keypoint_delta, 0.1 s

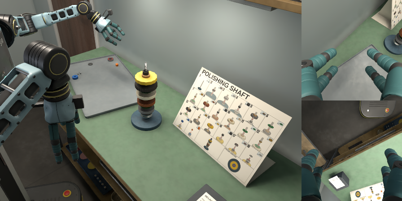R -208 459 452, 0 100 0, -20 0 98, 112, tips 19 -66 131, 19 66 131, -19 66 131, -19 -66 131. L -167 529 1244, 74 66 -14, -18 -1 -98, 52, tips 19 34 131, 19 -34 131, -19 -35 131, -19 35 131. Base. Camera 812, 0 60 80, 100 0 0

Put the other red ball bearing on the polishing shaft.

R500500500500499500500500500 L478532550527486537501485531t500500500i500500500m500500501r500500500 B500500500
